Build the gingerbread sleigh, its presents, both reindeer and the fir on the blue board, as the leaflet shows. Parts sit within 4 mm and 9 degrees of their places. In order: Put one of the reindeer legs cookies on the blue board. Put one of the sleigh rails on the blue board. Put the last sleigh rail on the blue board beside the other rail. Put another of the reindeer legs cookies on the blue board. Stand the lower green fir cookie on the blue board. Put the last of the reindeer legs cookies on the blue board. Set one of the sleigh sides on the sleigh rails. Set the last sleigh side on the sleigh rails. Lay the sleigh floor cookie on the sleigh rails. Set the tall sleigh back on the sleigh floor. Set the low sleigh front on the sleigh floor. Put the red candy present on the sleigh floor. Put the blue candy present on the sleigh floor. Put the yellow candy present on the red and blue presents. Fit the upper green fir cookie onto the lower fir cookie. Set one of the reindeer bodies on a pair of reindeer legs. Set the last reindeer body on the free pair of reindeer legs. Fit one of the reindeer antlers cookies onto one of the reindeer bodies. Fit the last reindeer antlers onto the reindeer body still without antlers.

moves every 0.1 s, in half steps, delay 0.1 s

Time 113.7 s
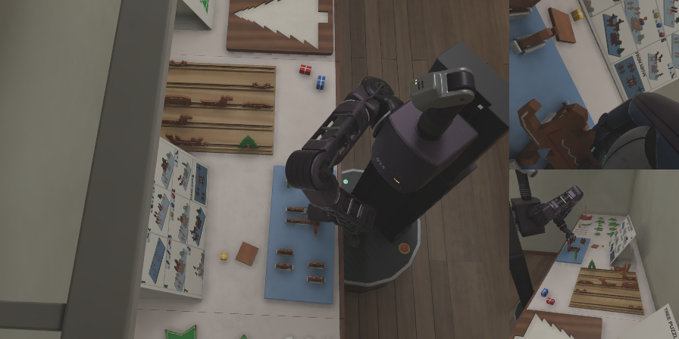C568 R540852358501591542400499504003t512531604i520547605m505547605r492536547l482535542e525759355

Rt501511496
Rt501510496
Rt501507498i499497499m500496498
R502500501499502502500t501506498
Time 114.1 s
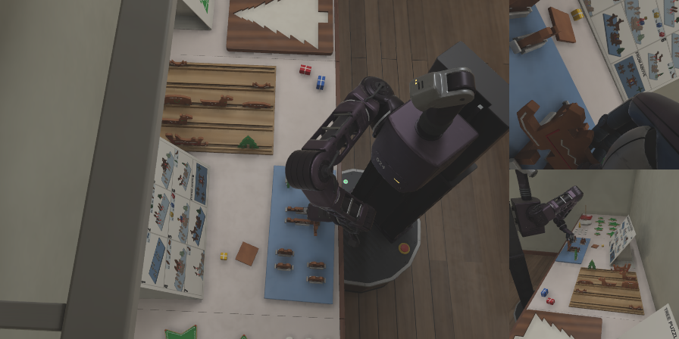C568 R540852358501591542400499504003t512531604i520547606m505547605r492536547l482535542e525759355

R502500501497504503500r500500501
R502500501496504505500t501507498l500500501
R502502501497504503500
R502504501499504504500
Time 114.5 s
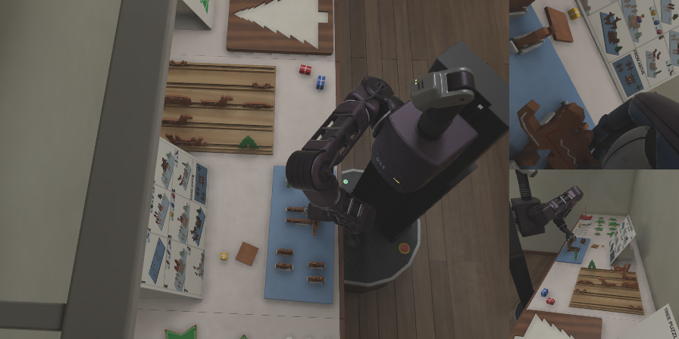C568 R540852358500592540400498506004t512530604i519547606m505547605r492536547l482535543e526759355

R502510501500504503500
R500514500
R500518500
R502520501
